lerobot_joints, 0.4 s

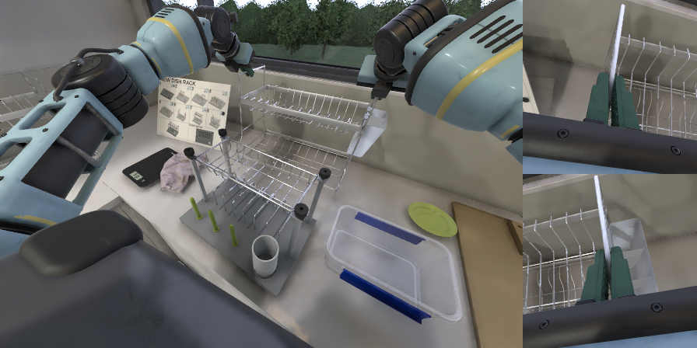R joints 124 -2 -80 45 53 -74 52, 756 -26 1191, 75 -6 -66, -8 -100 0, 5. L joints 128 35 -90 43 89 -56 5, 789 394 1194, 75 -6 -66, -8 -100 0, 5. Torso joints 440. Base. Head 26 43. Camera 171 37 1357, 65 33 -68, 45 -90 0
{"right_j1.pos": 124.4, "right_j2.pos": -1.6, "right_j3.pos": -79.7, "right_j4.pos": 44.8, "right_j5.pos": 53.1, "right_j6.pos": -74.2, "right_j7.pos": 52.2, "right_grip.pos": 5, "left_j1.pos": 128.1, "left_j2.pos": 35.0, "left_j3.pos": -90.4, "left_j4.pos": 43.1, "left_j5.pos": 88.8, "left_j6.pos": -56.0, "left_j7.pos": 4.5, "left_grip.pos": 5, "t1.pos": 439.9, "forward.pos": 0.0, "left.pos": 0.0, "turn_left.pos": 0.0, "pan.pos": 26.5, "tilt.pos": 43.1}

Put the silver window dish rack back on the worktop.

{"right_j1.pos": 123.4, "right_j2.pos": -1.3, "right_j3.pos": -78.1, "right_j4.pos": 45.7, "right_j5.pos": 51.2, "right_j6.pos": -74.5, "right_j7.pos": 52.0, "right_grip.pos": 0, "left_j1.pos": 128.0, "left_j2.pos": 35.4, "left_j3.pos": -90.9, "left_j4.pos": 43.9, "left_j5.pos": 88.7, "left_j6.pos": -55.5, "left_j7.pos": 5.3, "left_grip.pos": 0, "t1.pos": 439.0, "forward.pos": 0.0, "left.pos": -0.1, "turn_left.pos": 0.0, "pan.pos": 26.5, "tilt.pos": 43.1}
